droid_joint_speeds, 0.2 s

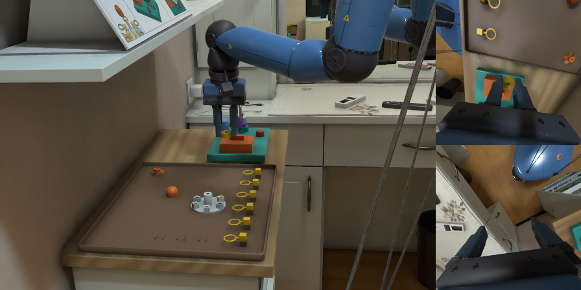R joints 35 -6 118 0 -112 -35, 333 -391 157, 0 0 -100, 0 100 0, 94. L joints -16 6 92 3 -96 -52, 467 91 90, 3 -6 -100, 93 37 1, 26. Torso joints 845. Base. Camera -92 1110 481, 47 -81 -34, -87 -48 -5

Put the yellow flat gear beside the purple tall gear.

[0.01, 0.00, 0.00, 0.00, 0.00, -0.01, 0.00, -0.45, 0.24, 0.14, 0.10, -0.22, 0.54, 0.99, 0.000, 0.000, 0.000, 0.00]
